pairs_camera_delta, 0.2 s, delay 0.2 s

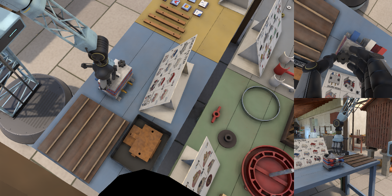R -209 -89 1220, -3 42 91, 9 -90 42, 34, tips 0 -30 176, 30 26 178, 0 28 179, -30 25 178. Base. Camera 1222, 3 -41 -91

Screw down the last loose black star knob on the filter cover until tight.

position x=-1 y=+0 z=+0 rotation rx=-0.6 ry=+8.7 rz=+19.3 grip=-17 thumb thumb_x=+0 thumb_y=+16 thumb_z=-7 index index_x=+0 index_y=-7 index_z=-3 middle middle_x=+0 middle_y=-9 middle_z=-3 ring ring_x=+0 ring_y=-7 ring_z=-3 | base forward=+0 left=+0 turn_left=+0.0
